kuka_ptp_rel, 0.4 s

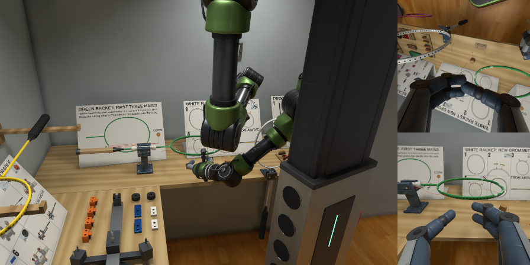R joints -71 11 38 -109 -49 -133, 417 100 910, 92 -30 -24, -28 -95 10, 29, tips 0 -24 145, 12 22 146, -12 22 146. L joints -51 -6 114 -32 -104 -56, 383 -59 1064, 29 -37 -88, 31 91 -28, 0, tips 0 5 128, 12 -5 130, -12 -4 130. Torso joints 845. Base. Camera -555 660 1561, 79 -45 -42, -49 -87 3

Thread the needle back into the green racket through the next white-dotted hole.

R: GRIP(28.7)
